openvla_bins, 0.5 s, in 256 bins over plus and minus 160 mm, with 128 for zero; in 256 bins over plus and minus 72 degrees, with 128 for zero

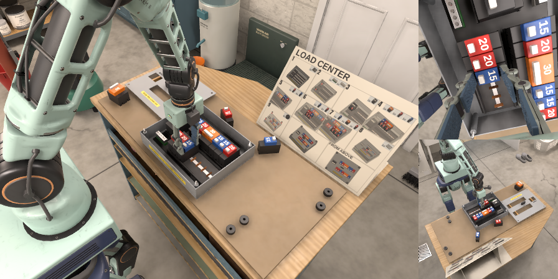R -68 12 902, 1 65 76, 75 -50 42, 49. Base. Camera 774, -1 -66 -75

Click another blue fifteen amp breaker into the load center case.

131 110 113 128 131 132 101 128 128 128
